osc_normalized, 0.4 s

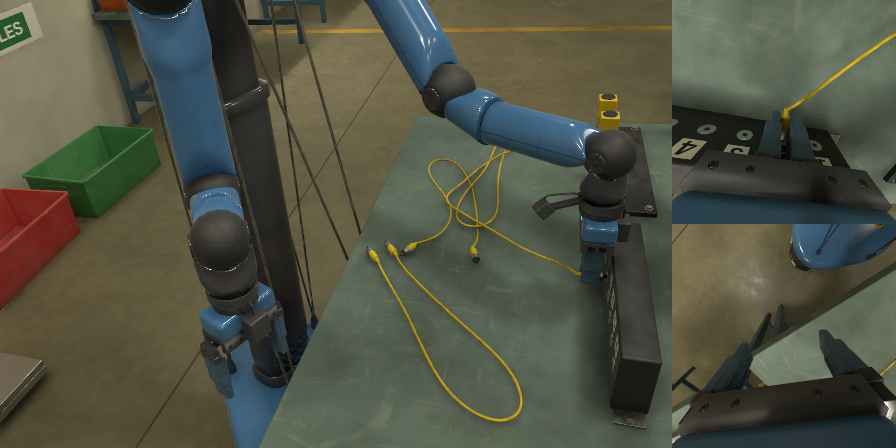R 337 -383 890, 0 0 -100, 0 100 0, 94. L 623 120 855, 0 0 -100, -41 91 0, 13. Base. Camera 884 -718 1530, -59 58 -55, 74 66 -10

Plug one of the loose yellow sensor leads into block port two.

[0.000, 0.000, 0.000, 0.000, 0.000, 0.000, -1.00, 0.014, 0.024, 0.003, 0.000, 0.000, 0.000, 1.00, 0.002, -0.001, -0.001]
